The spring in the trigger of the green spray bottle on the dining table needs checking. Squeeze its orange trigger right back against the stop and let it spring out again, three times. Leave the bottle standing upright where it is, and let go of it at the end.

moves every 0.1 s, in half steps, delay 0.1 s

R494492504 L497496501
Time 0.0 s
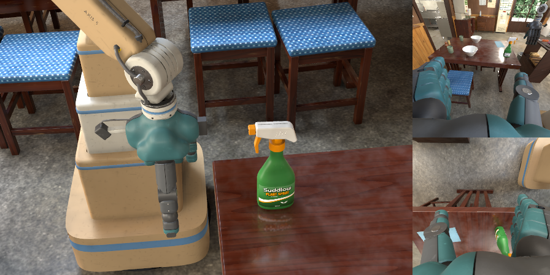C539 R472683442500600499495501600156t500404681i543593684m514593684r486593684l457593684e417566481 L577648644516528405402496483156t500597680i543407683m514407683r486407683l457407683e484634707

R496486505e494508498 L497490501
R496472505e494496498 L497476503e507474494
R494456504e494478498 L497460503e506458496
R494446504e496466498 L497450503e507450494
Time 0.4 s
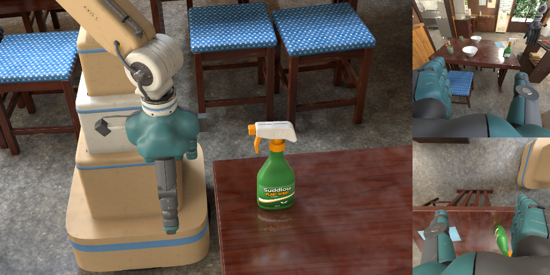C539 R472680442500600499494501600156t500404681i543593684m514593684r486593684l457593684e417564481 L577645643516528405402496483156t500597680i543407683m514407683r486407683l457407683e484633707

R494446504e496466498 L497450503e507450494
R494454504e490478498 L497458501e507452494
R494468504e486498496 L497474501e508460492
Re486512496
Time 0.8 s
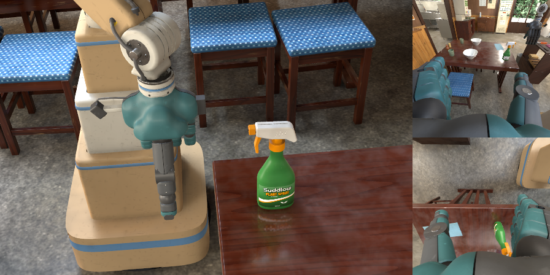C539 R472671442500600499494501600156t500404681i543593684m514593684r486593684l457593684e418555481 L577636644516528405402496483156t500597680i543407683m514407683r486407683l457407683e484623707

hold
hold
hold
L497494503
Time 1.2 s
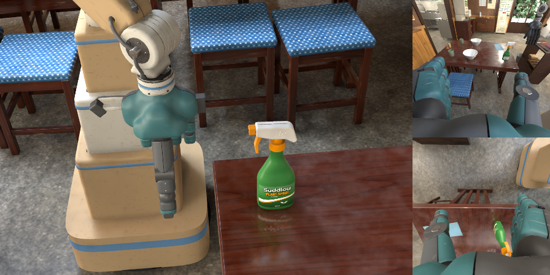C539 R472671442500600499495501600156t500404681i543593684m514593684r486593684l457593684e416555481 L577636643516528405402496483156t500597680i543407683m514407683r486407683l457407683e484622707

R499488502498504499500t500504500i500495500m500495500r500495500l500495500
R508482497497510497500t500510500i500490500m500490500r500490500l500490500
R520474493495516496500t500509500i500497500m500497500r500497500l500497500
R531468489493524495500t500509503i500498501m500498501r500498501l500498501
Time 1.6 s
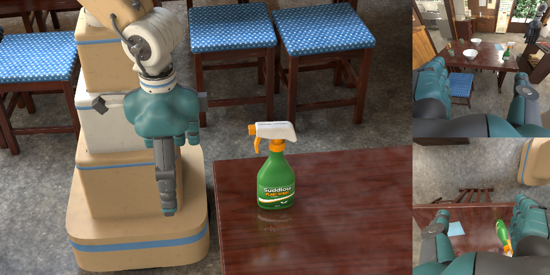C539 R474669441501600498499502600150t500410681i543586684m514586684r486586684l457586684e417554481 L577636643516528405402496483156t500597680i543407683m514407683r486407683l457407683e484622707

R538464487492530494500t500500499i500498500m500498500r500498500l500498500
R542462487490532492500t500502499
R545460491491534490500t500500498i500497499m500497499r500497499l500497499
R547460496491534490500t500502498i500497499m500497499r500497499l500497499
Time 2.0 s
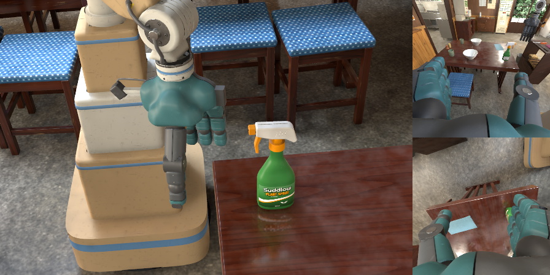C539 R483663437504600491522507597144t500414681i543584684m514584684r486584684l457584684e420552482 L577636643516528405402496483156t500597680i543407683m514407683r486407683l457407683e484622707

R547460502493532491500t500505501i500498500m500498500r500498500l500498500
R549462507494532489500t500516503i500494501m500494501r500494501l500494501
R548464514492534488500t500502500i500499500m500499500r500499500l500499500
R546466524492534488500t500497499
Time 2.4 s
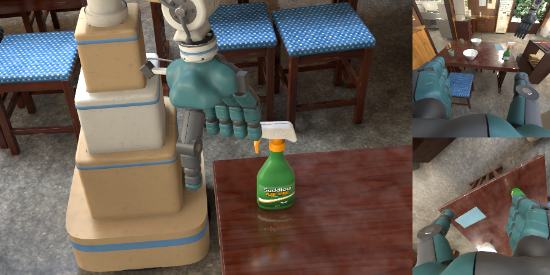C539 R495656437509598485547510588133t500421682i543580684m514580684r486580684l457580684e423552482 L577636643516528405402496483156t500597680i543407683m514407683r486407683l457407683e483622707

R545468534493532486500
R541474541495532485500
R534478549495532485500
R527484555495532485500
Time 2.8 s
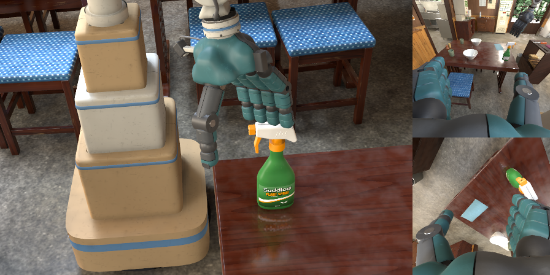C539 R507651444513597477568508573138t500417681i543581684m514581684r486581684l457581684e426550482 L577636644516528405402496483156t500597680i543407683m514407683r486407683l457407683e483622707

R521488559495532485500
R517492563496534483500
R512496566497532481500
R507500566499532482500
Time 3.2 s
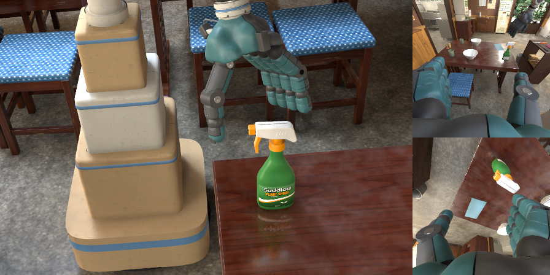C539 R513651456517594470584502554138t500416681i543581684m514581684r486581684l457581684e427550482 L577636643516528405402496483156t500597680i543407683m514407683r486407683l457407683e483622707

R504502564499532482500
R501506565499532482500
R499508565497530481500
R498510566497530481500
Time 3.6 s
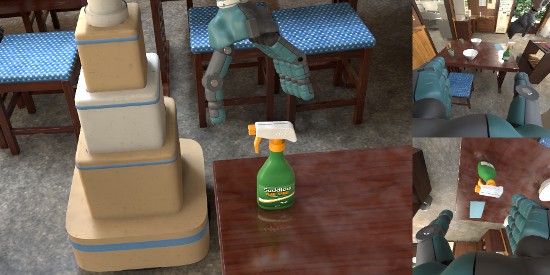C539 R515653470522591463594490532139t500416681i543581684m514581684r486581684l457581684e424560481 L577636643516528405402496483156t500597680i543407683m514407683r486407683l457407683e483622707

R496510561499528482500
R494510556501526483500
R494510545500520485500
R494508534500516489500
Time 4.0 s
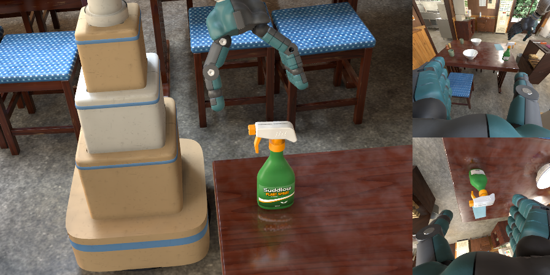C539 R515656482526587458597478512139t500416681i543581684m514581684r486581684l457581684e421580482 L577636644516528405402496483156t500597680i543407683m514407683r486407683l457407683e483622707

R495504524500510494500
R495500511499504497500
hold
R496496500500500500500
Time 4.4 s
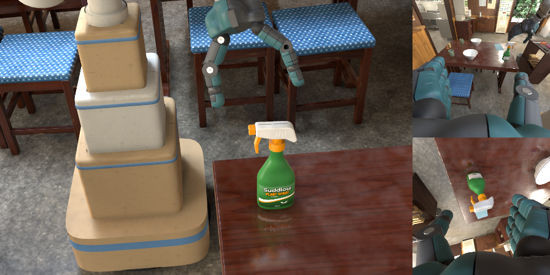C539 R515657486527586456596473507139t500416681i543581684m514581684r486581684l457581684e420591484 L577636643516528405402496483156t500597680i543407683m514407683r486407683l457407683e483622707

hold
hold
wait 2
R495492502
R493490501
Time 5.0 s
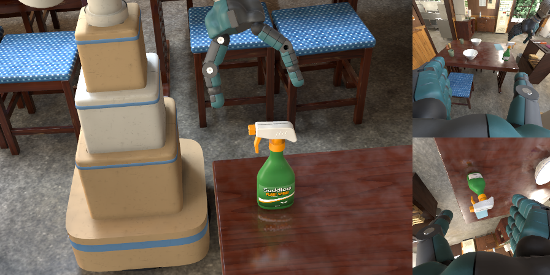C539 R515657486527586456596474507139t500416681i543581684m514581684r486581684l457581684e420591484 L577636643516528405402496483156t500597680i543407683m514407683r486407683l457407683e483622707

hold
hold
hold
R508516486500498500500t500503500i500496500m500496500r500496500l500496500
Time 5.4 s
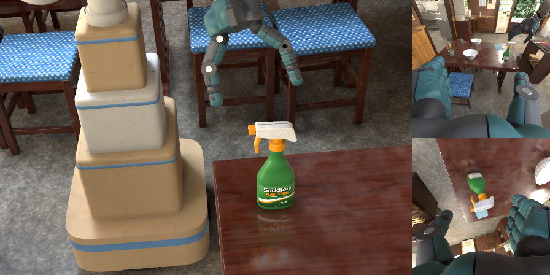C539 R514657486527586456596474507139t500416681i543581684m514581684r486581684l457581684e420589484 L577636643516528405402496483156t500597680i543407683m514407683r486407683l457407683e483622707

R521540470500496500500t500509500i500490500m500490500r500490500l500490500
R525562461t500502500i500499500m500499500r500499500l500499500
R525570461501498498500t500511502i500497501m500497501r500497501l500497501
R521564465t500502500i500497500m500497500r500497500l500497500
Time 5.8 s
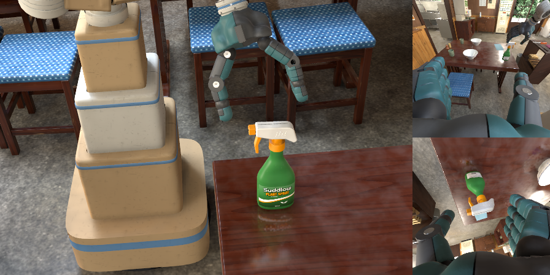C539 R518665480527586457596474508128t500421681i543575684m514575684r486575684l457575684e420600488 L577636644516529405402496483156t500597680i543407683m514407683r486407683l457407683e483622707

R515550474t500503500i500496500m500496500r500496500l500496500
R511532485t500501498i500497499m500497499r500497499l500497499
R504520491t500502499i500497500m500497500r500497500l500497500
R502508496t500502500
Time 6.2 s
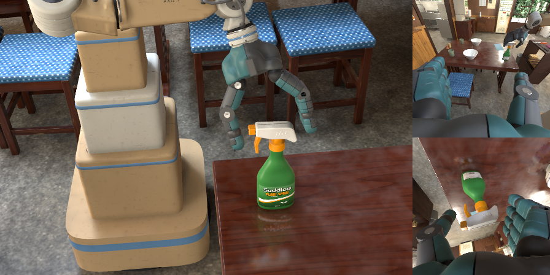C539 R522677474527586457596474508121t500425681i543572684m514572684r486572684l457572684e422611494 L577636643516529405402496483156t500597680i543407683m514407683r486407683l457407683e483622707

R498500499t500508501i500496500m500496500r500496500l500496500
Rt500501500i500499500m500499500r500499500l500499500
R497496501t500505500i500499500m500499500r500499500l500499500
Rt500499499i500501500m500501500r500501500l500501500
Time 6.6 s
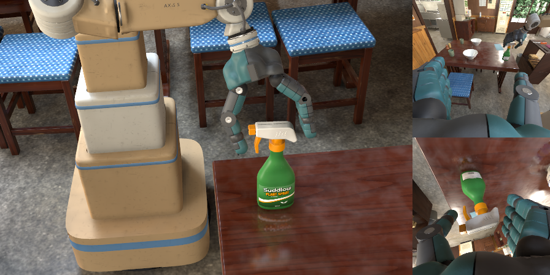C539 R523679473528586457596474509114t500429681i543569684m514569684r486569684l457569684e422612494 L577636643516528405402496483156t500597680i543407683m514407683r486407683l457407683e483622707

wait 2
R499496502
Rt500499500
hold
R497494501
hold
R497496501t500506500i500495500m500495500r500495500l500495500
R496500498498498499500t500511500i500490500m500490500r500490500l500490500
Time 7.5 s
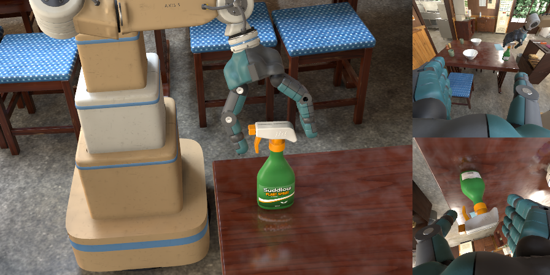C539 R523679473528586457596473509116t500428680i543569684m514569684r486569684l457569684e422613495 L577636643516528405402496483156t500597680i543407683m514407683r486407683l457407683e483622707

Rt500512500i500489500m500489500r500489500l500489500
Rt500512500i500489500m500489500r500489500l500489500
Rt500512500i500489500m500489500r500489500l500489500
R497496501t500512500i500489500m500489500r500489500l500489500
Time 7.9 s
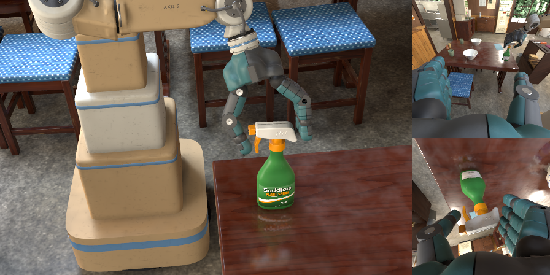C539 R523679473528586457596473510095t500438680i543559684m514559684r486559684l457559684e421613495 L577636643516528405402496483156t500597680i543407683m514407683r486407683l457407683e483622707

R497496501501500498500t500512500i500489500m500489500r500489500l500489500
R499496502500500496500t500498500i500488500m500501500r500488500l500488500
R502498501500500494500t500505499i500499499m500499499r500499499l500499499
R501498503501500492500t500516498i500496499m500497499r500497499l500496499
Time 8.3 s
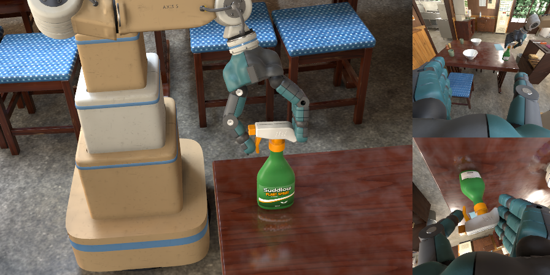C539 R523679473529585457596472510081t500443681i543549684m514549684r486549684l457549684e421613495 L577636643516528405402496483156t500597680i543407683m514407683r486407683l457407683e483622707

R501498503501500492500t500528497i500493499m500494499r500494499l500493499
R504498502499500491500t500528496i500491499m500491499r500491499l500491499
Rt500527496i500488499m500487499r500487499l500488499
R499494502500500496500t500524495i500486498m500485498r500485498l500486498
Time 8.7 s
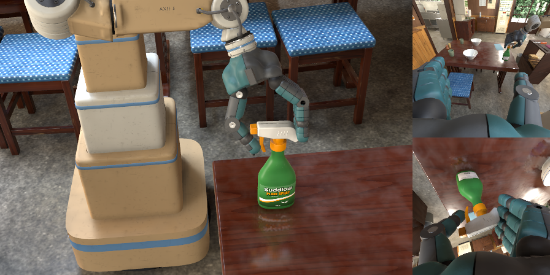C539 R524680473534584457594467509072t500451680i543548684m514549684r486548684l457548684e419613495 L577636643516528405402496483156t500597680i543407683m514407683r486407683l457407683e483622707

Rm500484498r500484498
Rt500524495m500485498r500485498
Rm500486498r500486498
hold
hold
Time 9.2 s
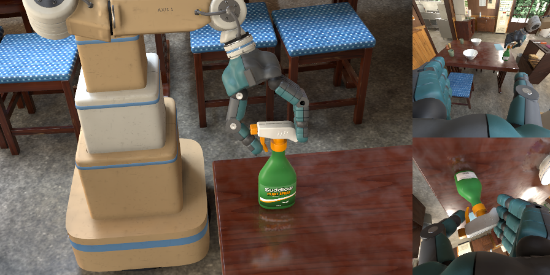C539 R525680473535583457593465509070t500450680i543546683m514547683r486546683l457546683e419613495 L577636643516528405402496483156t500597680i543407683m514407683r486407683l457407683e483622707

hold
R497494503
hold
R497492503
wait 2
R495492502t500513498i500494499m500494499r500494499l500494499
R495492502499500502500t500500501i500501500m500501500r500499500l500501500
R493490501500500506500t500499500r500501500
R492490503501500509500t500499500i500502500m500502500r500502500l500502500
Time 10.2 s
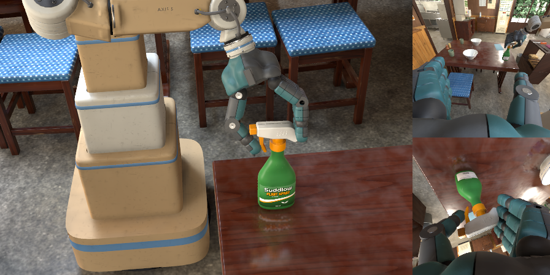C539 R524680473534584457594467509075t500447680i543548683m514548684r486548683l457548683e419612495 L577636643516528405402496483156t500597680i543407683m514407683r486407683l457407683e483622707

R492492503499500508500t500501500i500501500m500501500r500501500l500501500
R493492501499500508500t500502500i500501500m500501500r500501500l500501500
R493494501t500497500i500506500m500507500r500507500l500506500
R493494501499500502500t500495500i500507500m500509500r500509500l500507500
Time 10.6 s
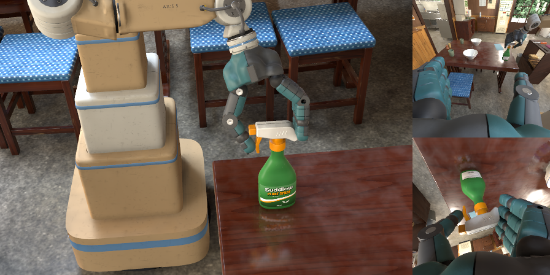C539 R523679473529585457596473510083t500443680i543551684m514551684r486551684l457551684e421613494 L577636644516528405402496483156t500597680i543407683m514407683r486407683l457407683e483622707

Rm500509500r500506500
R496496500m500507500
Rt500499501m500502500
Rm500500499
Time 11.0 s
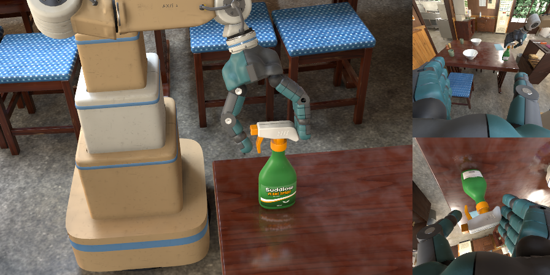C539 R523679473528585456596473510094t500439680i543558684m514558684r486558684l457558684e421612494 L577636643516528405402496483156t500597680i543407683m514407683r486407683l457407683e483622707

R499498502m500499500
hold
R497498501
hold
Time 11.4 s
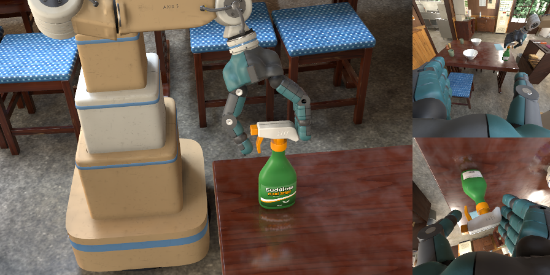C539 R523679473528585457596473510094t500439681i543558684m514558684r486558684l457558684e421613495 L577636643516528405402496483156t500597680i543407683m514407683r486407683l457407683e483622707

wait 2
Rt500505500i500495500m500495500r500495500l500495500
Rt500510500i500489500m500489500r500489500l500489500
Rt500511500i500488500m500488500r500488500l500488500
Rt500511500i500488500m500503500r500488500l500488500
Rt500500499i500500499m500501500r500501500l500500499
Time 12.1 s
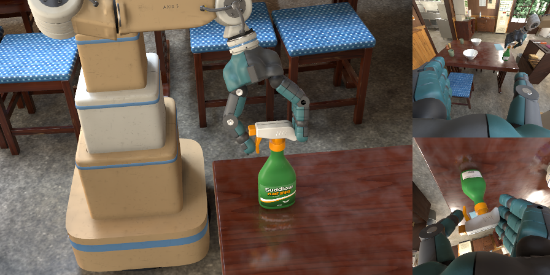C539 R523679473529585457596473510081t500444681i543551684m514551684r486551684l457551684e421613495 L577636644516528405402496483156t500597680i543407683m514407683r486407683l457407683e483622707

Rt500510499i500497500m500497500r500497500l500497500
Rt500520497i500492499m500493499r500493499l500492499
Rt500527496i500488499m500488499r500488499l500488499
R497496501
Rt500526495i500487498m500486498r500486498l500487498
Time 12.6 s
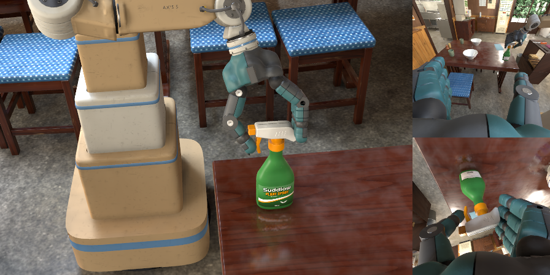C539 R523680473529585457596473510075t500448680i543549683m514549683r486549683l457549683e421613495 L577636643516529405402496483156t500597680i543407683m514407683r486407683l457407683e483622707

R499494502501500498500t500524495i500486498m500485498r500485498l500486498
R501494503500500496500
R503496503500500494500
R505496504501500492500
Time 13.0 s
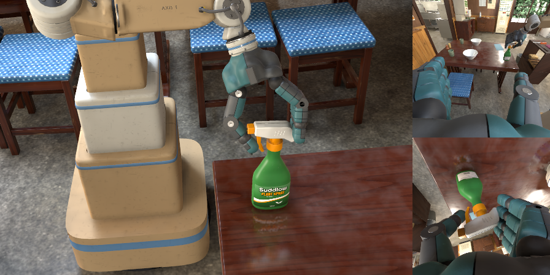C539 R523680473530585457595472510070t500451680i543546683m514546683r486546683l457546683e420613495 L577636643516528405402496483156t500597680i543407683m514407683r486407683l457407683e483622707

R504496502499500491500
R502496501499500491500
R501496503
hold
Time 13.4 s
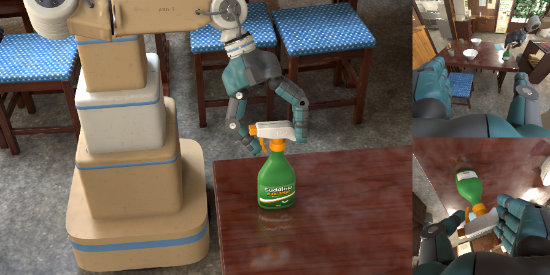C539 R524680473534584457594467509070t500450680i543546683m514546683r486546683l457546683e419613495 L577636643516528405402496483156t500597680i543407683m514407683r486407683l457407683e483622707

hold
hold
hold
R497494501t500520497i500491499m500491499r500491499l500491499
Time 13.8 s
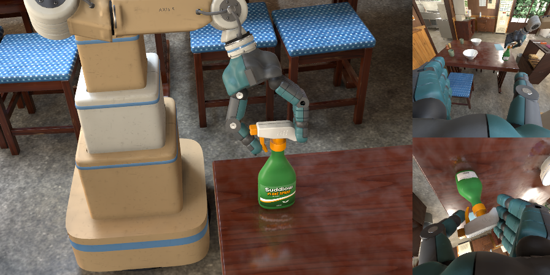C539 R525680473534584457594467510069t500450680i543546683m514546683r486546683l457546683e419613495 L577636643516528405402496483156t500597680i543407683m514407683r486407683l457407683e483622707

R496494500500500500500t500507500i500497500m500497500r500497500l500497500
R493494501498500504500t500499500i500501500m500501500r500501500l500501500
R491492501500500506500t500499500i500501500m500501500r500501500l500501500
R490492502499500508500t500499500i500501500m500501500r500501500l500501500
